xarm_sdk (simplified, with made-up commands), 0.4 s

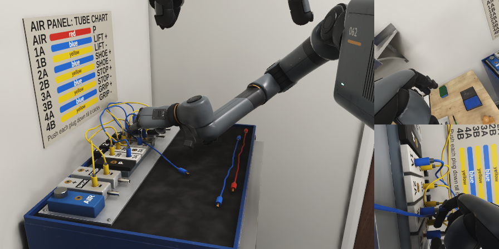R 607 -334 58, 36 -68 -64, 93 20 31, 6, tips 17 30 107, 25 63 108, 6 44 75, -13 40 68. L 421 332 441, 0 0 -100, -100 0 0, 96, tips 17 13 122, 29 -106 123, 6 -107 125, -18 -107 121. Base. Camera 460 652 453, 1 -94 -35, -100 -1 0
right.set_servo_cartesian([606.9, -334.5, 57.9, 154.1, 44.9, 83.3])
right.set_gripper_position(56)
right.move_thumb(17.4, 30.4, 107.3)
right.move_index(25.4, 62.7, 108.3)
right.move_middle(5.6, 43.7, 74.8)
right.move_ring(-13.1, 40.4, 68.4)
left.set_servo_cartesian([421.3, 331.7, 441.3, -179.9, -0.1, -90.0])
left.set_gripper_position(850)
left.move_thumb(16.9, 12.6, 122.0)
left.move_index(29.1, -106.0, 123.5)
left.move_middle(5.6, -106.9, 124.6)
left.move_ring(-18.0, -107.0, 121.0)
base.move(0.0, 0.0, 0.0)

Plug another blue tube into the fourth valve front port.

right.set_servo_cartesian([608.0, -336.3, 71.3, 157.9, 33.4, 86.7])
right.set_gripper_position(51)
right.move_thumb(17.0, 30.7, 107.6)
right.move_index(25.5, 61.5, 108.7)
right.move_middle(5.6, 43.8, 75.4)
right.move_ring(-13.2, 40.6, 68.1)
left.set_servo_cartesian([421.2, 331.5, 441.2, -179.9, -0.1, -90.0])
base.move(0.1, 0.0, 0.0)
